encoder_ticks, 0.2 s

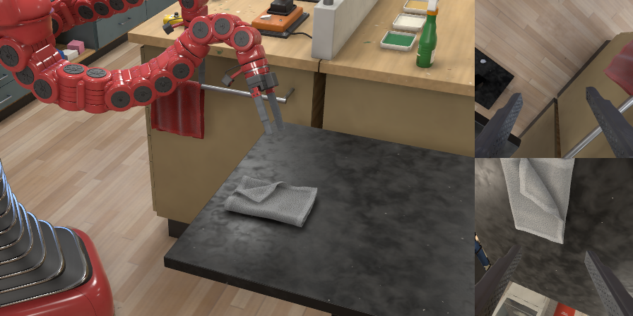R joints 44 27 -18 14 -40 -39 5, 648 -539 909, 12 -53 -84, 68 66 -33, 80. L joints 12 37 -26 4 19 -40 47, 592 -106 891, 0 0 -100, 0 100 0, 80. Torso joints 477. Camera 0 -1878 1702, 33 80 -51, 93 -38 0
2546,2361,1849,2206,1587,1599,2106,80,2188,2471,1752,2096,2267,1596,2587,80,477

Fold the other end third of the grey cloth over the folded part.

2572,2354,1845,2216,1613,1599,2054,78,2189,2471,1751,2096,2267,1596,2588,80,477
